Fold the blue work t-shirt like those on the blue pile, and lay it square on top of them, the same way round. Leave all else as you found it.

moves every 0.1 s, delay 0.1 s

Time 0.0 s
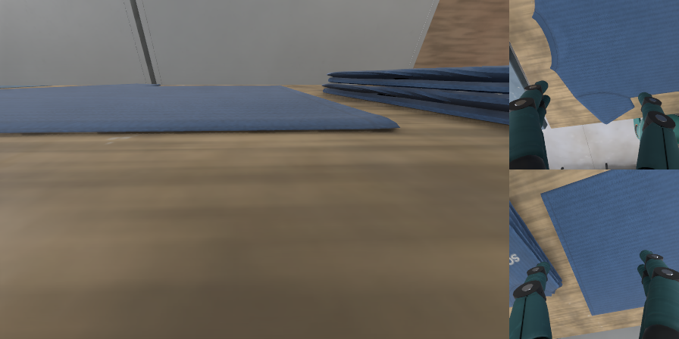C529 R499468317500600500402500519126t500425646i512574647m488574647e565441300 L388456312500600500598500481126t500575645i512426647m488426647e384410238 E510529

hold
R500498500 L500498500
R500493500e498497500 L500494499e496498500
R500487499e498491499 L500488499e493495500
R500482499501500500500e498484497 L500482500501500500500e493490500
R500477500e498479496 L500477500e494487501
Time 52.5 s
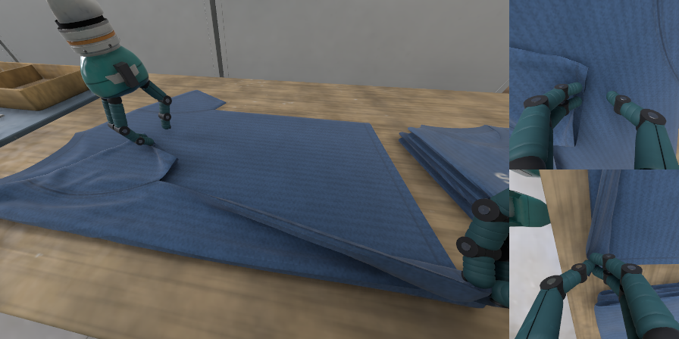C545 R549539259500600495517505598000t500492646i512502646m488504648e616472230 L449549331507599512556486582035t500527645i512475646m488474646e379483288 E522545

R503515511490500502500
R504514513490500502500
R504512515491500502500
R503511516491500501500
R503510516491500501500
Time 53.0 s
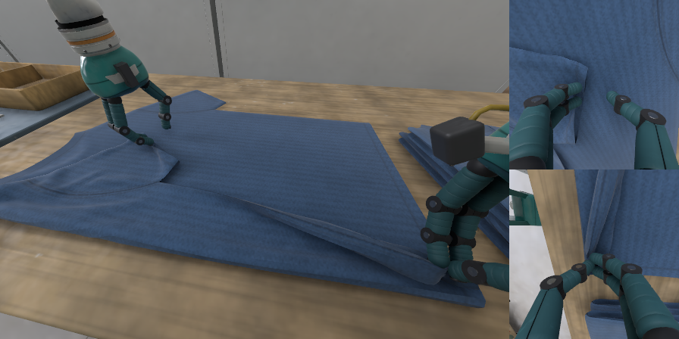C545 R551546266496597477517523596000t500492646i512502646m488504648e612477235 L449549331507599512556486582035t500527645i512475646m488474646e379483288 E522545

R504508516492500501500
R504505514494500501500
R502503510495500501500
R501501505
hold
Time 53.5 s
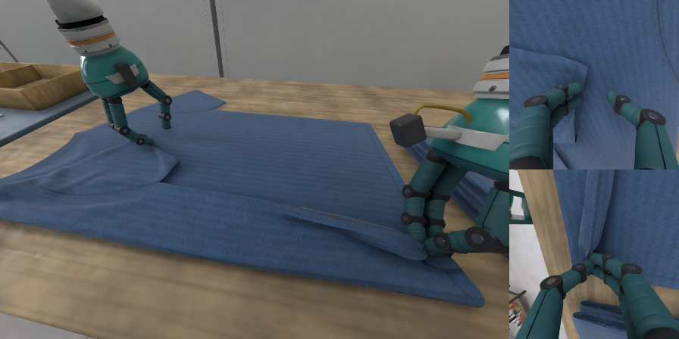C545 R552549272494594466516534593000t500492646i512502646m488504648e608479240 L449549331507599512556486582035t500527645i512475646m488474646e379483288 E522545

hold
hold
R500499501503500500500
R500498501505500499500t500518490i500490494m500486492
R501497501506500499500t500501497i500505499m500502497
R500498501506500499500t500486500i500520501m500515499e505493497
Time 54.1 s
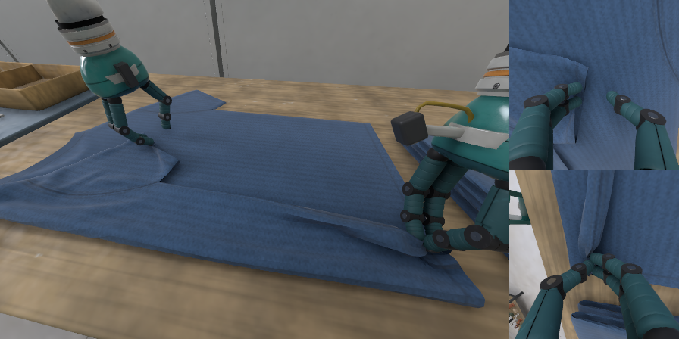C545 R552548272495596471516529594000t500492646i512502646m488504647e609478239 L449549331507599512556486582035t500527645i512475646m488474646e379483288 E522545

R500498500506500499500t500481500i500522501m500516499
R501498500506500499500t500481501i500521501m500520501
Rt500490500i500510500m500512500
Rt500497500m500507500
R500500500m500502500
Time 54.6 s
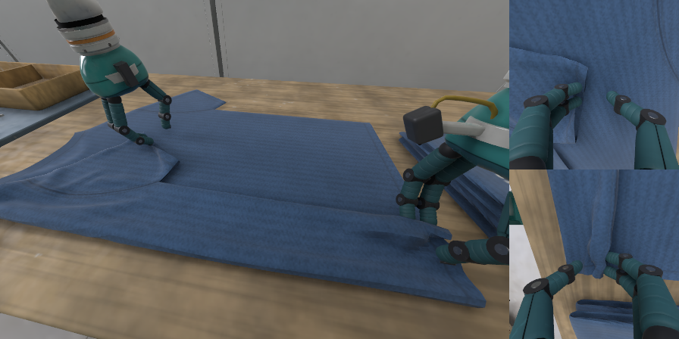C545 R552547273497598480517521596035t500473645i512525647m488524646e611476237 L449549331507599512556486582035t500527645i512475646m488474646e379482288 E522545

Rt500501500
hold
R501499502i500499500 L500498501
R501496507502500499500t500505499i500496499m500496499 L500493502t500495499i500504499m500503500
R502491514504500499500t500501500i500499500m500499500 L500486505499501501500t500499500i500501500m500500501
R503486522505500499500t500506499i500495499m500495499 L500478508498502501500t500494498i500505499m500504499
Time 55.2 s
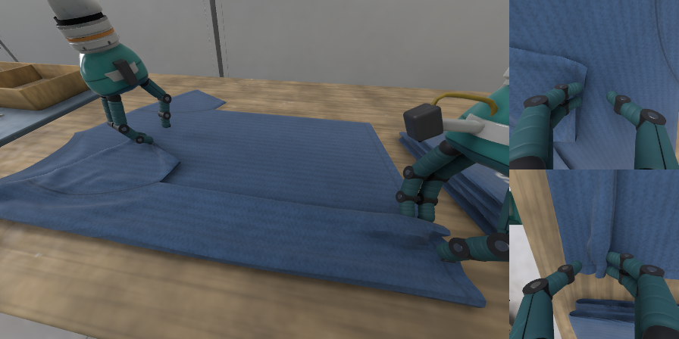C545 R553546274497598480517520597033t500474645i512525646m488525646e610476238 L449548331507599512555486582034t500526645i512475646m488475646e379482288 E522545

R504482528505500499500t500500501i500499500m500500501 L500474511497502502500t500500501i500500501m500501501
R504478533505500499500t500505499i500496499m500496499 L499472516497502502500t500498500i500502500m500503500
R504475535504500500500t500499501i500501501m500501501 L500472519497503502500t500501501i500499500m500500501
R505474536504500500500 L501472521498503502500m500501500
R506475536504500499500 L502473523498503502500
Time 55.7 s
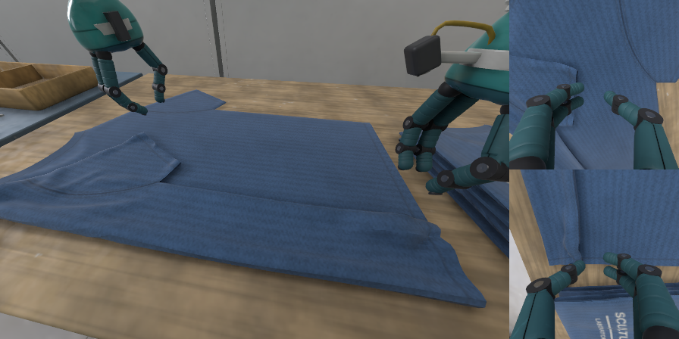C545 R555535291498599490517511598026t500478645i512522646m488522646e606469244 L449533339505600506560492580028t500523645i512478646m488477647e384476295 E522545

R507477536504500499500 L502475525498503502500i500500501
R507477536504500499500t500499500 L501476528498503501500
R508477536504500499500 L501477531498503501500
R508477536504500499500e484485513 L502480532498503502500
R507479533503500499500 L503484531498503502500
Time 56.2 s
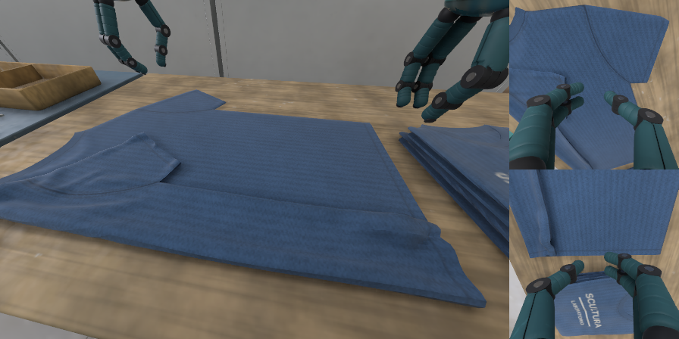C545 R559522311500600496517504598029t500477646i512523647m488523647e599462251 L450520354502600502564497577029t500523645i512477647m488477647e396473303 E522545

R505482529503500500500 L503487527499502502500
R503489521502500500500 L502492520500502501500
R502492514 L502494514
hold
R500498502501500500500 L500500502500500501500
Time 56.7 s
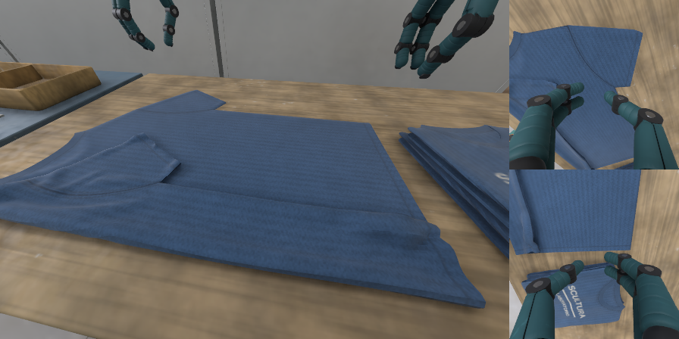C545 R562515322500600499517501598029t500476646i512523647m488523647e593460255 L451515365501600500567499574029t500523645i512477647m488477647e404471308 E522545

R500500500
hold
hold
R500501500
R500509500499500500500e503512503 L499509500499500500500e499504502
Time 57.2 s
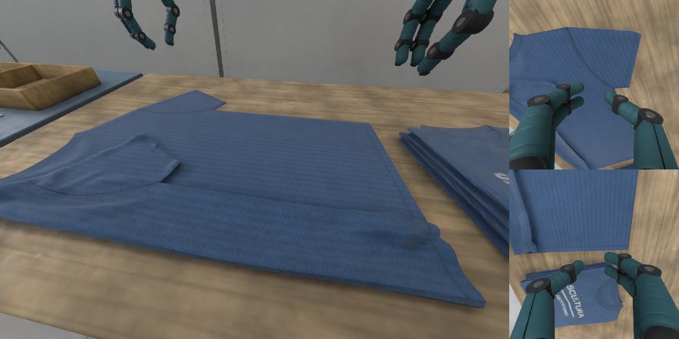C545 R562515323500600500517500598029t500476646i512523647m488523647e593459255 L451515365500600500567500574029t500523645i512477647m488477647e405471308 E522545

R500521500498500500500e507530507 L499521501498500500500e496511506
R500531499497500501500e513546511 L500530501498500501500e493519509
R500530500e515549511 L501529501499500501500e491523509
R501525501e513546509 L500525500e490523507
R500519500e510539508 L500519499e491521506
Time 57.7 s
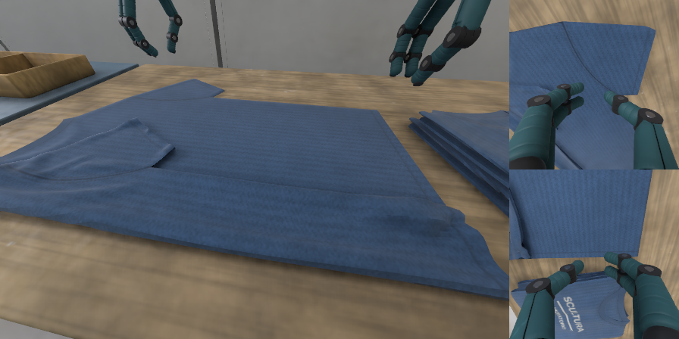C545 R562518323499600497517503598029t500476646i512523647m488523647e599469260 L451518366498600497567503574029t500523645i512477647m488477647e402469312 E522545

R500516500e508535508 L500516499e493520505
R500515500501500499500e506533507 L500516500501500499500e494520504
R500516500e504533506 L500515501e494520503
R500514500501500500500e503531506 L500514500e496519503
R500512501501500500500e502530506 L500513500501500499500e496518503
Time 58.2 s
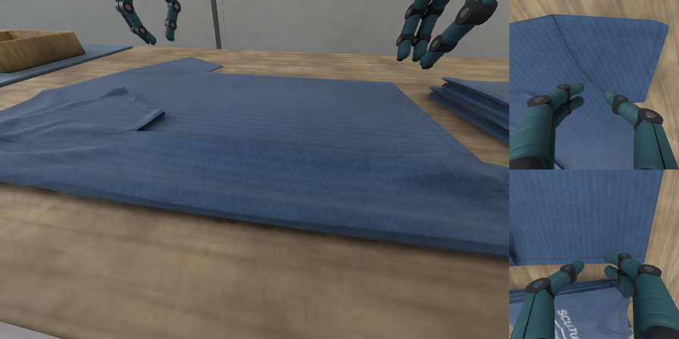C545 R563512325499600498517502598029t500476646i512523647m488523647e603473265 L451512367499600498567502574029t500523645i512477647m488477647e399465316 E522545

R500508501501500499500e500528507 L500508501e497516503
R500502500501500499500e498519506 L500501501e499509502
R500498500e498508502 L500498500
L500498500501500500500
hold
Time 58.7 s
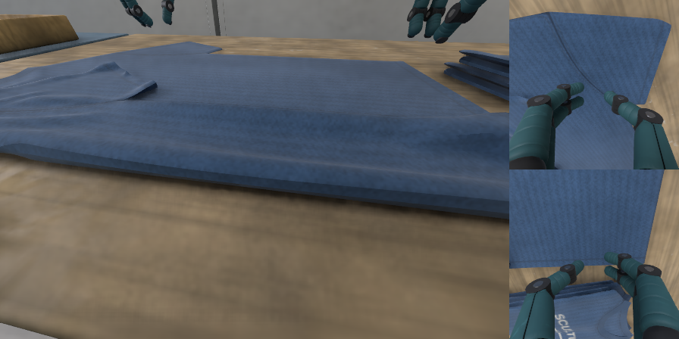C545 R563507326500600500517500599029t500476646i512523647m488523647e603475268 L452506368500600500567500574029t500523645i512477647m488477647e399462317 E522545

L500503500
R500502501 L500502501
R501501507e499493503 L501501509
R503501515e498486505 L502501519
R506501522e495482508 L502503529
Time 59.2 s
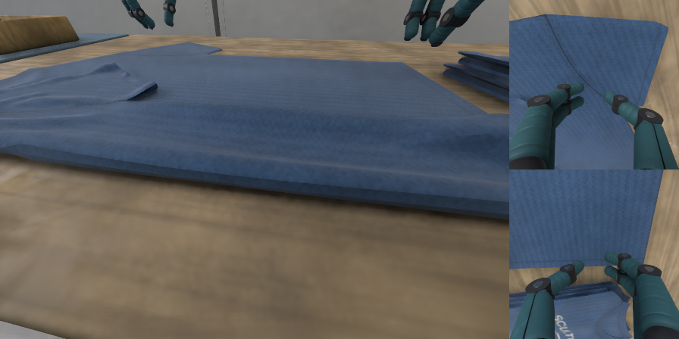C545 R563507328500600500517500599029t500476646i512523647m488523647e603474269 L452507371500600500567500574029t500523645i512477647m488477647e400463318 E522545

R506503526e491482510 L502504535
R505504526e488487510 L503504535
R505506523 L503505533500500500500
R504508519 L503507529
R504509517 L502508525
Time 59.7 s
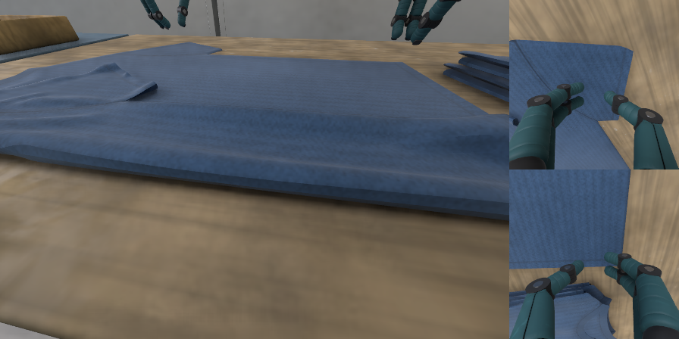C545 R567510341500600499517501598029t500476646i512523647m488523647e596466274 L454509390500600499567500574029t500523645i512478647m488477647e416464327 E522545

R503511515 L502510521
R503513511 L502513516
R502514508 L501516512
R501515505 L500517508
R500513502 L500514504
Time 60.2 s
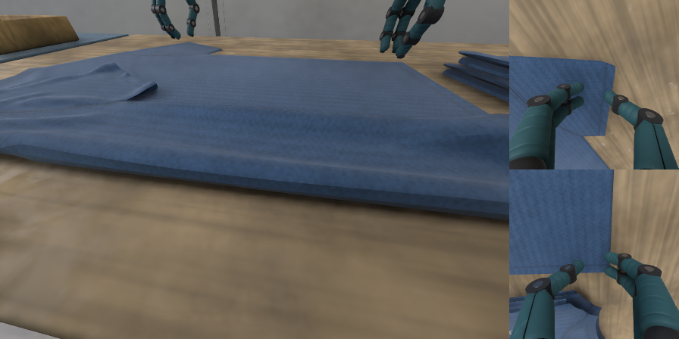C545 R568516347500600500517500598029t500476646i512523647m488523647e592467277 L454516397500600499567500574029t500523645i512478647m488477647e425465329 E522545

R500511500 L501511501
R500508500 L500508500
R500506500 L500506500
R500505500 L500505500
L500505501
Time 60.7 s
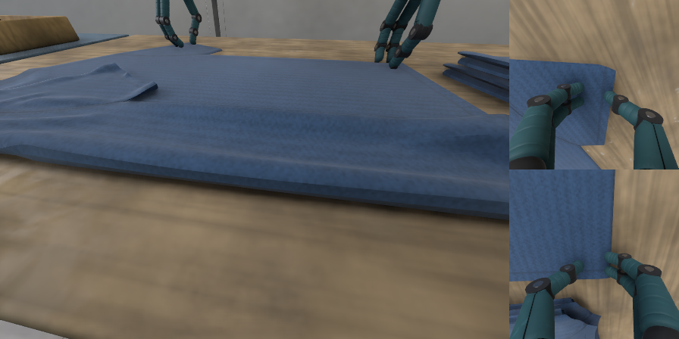C545 R568520347500600500517500599029t500477645i512523647m488523647e591470277 L455519398500600500567500574028t500523645i512478647m488478647e426467329 E522545

L500505501
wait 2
R500505499t500505500i500494500m500494500 L499505500t500496500i500505500m500505500
R500505498 L498505499499499501500
R500505497 L498505498i500505500
R500505497t500504500i500495500m500495500 L498505498t500496500i500505500m500505500
